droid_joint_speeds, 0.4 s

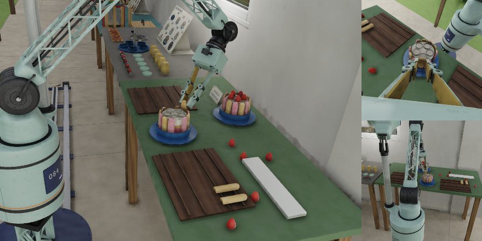R joints -37 40 92 -16 85 161, 597 311 127, -29 -57 -77, -89 45 0, 25. Torso joints 15. Base. Camera 837 -995 743, -17 86 -47, 97 23 7

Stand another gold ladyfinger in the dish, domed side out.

[0.00, 0.00, 0.01, 0.00, -0.01, 0.00, 0.88, 0.000, 0.000, 0.000, 0.000]
